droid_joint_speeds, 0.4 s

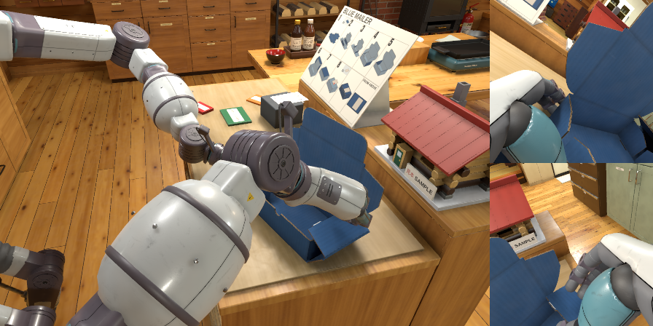R joints 71 53 -32 107 46 -70 89, 832 -308 939, 30 57 -76, 77 -62 -16, 44, tips 22 26 153, 30 90 155, 6 90 154. L joints 104 35 -106 103 160 38 -1, 788 -100 818, 27 -89 -37, -96 -29 0, 119, tips 22 18 149, 30 -137 148, 6 -133 153. Torso joints 384. Base. Camera 538 -760 1388, 21 79 -57, 96 -26 -1

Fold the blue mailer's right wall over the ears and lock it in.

[0.08, -0.09, 0.07, -0.18, 0.19, -0.37, 0.36, 0.63, 0.000, 0.000, 0.000, 0.000, 0.000, 0.000, 0.000, 0.000, 0.000, 0.00, 0.00, 0.00, 0.00, 0.00, 0.00, 0.00, 0.00, 0.002, 0.002, 0.001, 0.000, -0.003, 0.000, 0.000, 0.000, 0.000, 0.000, 0.000, 0.000, 0.000]
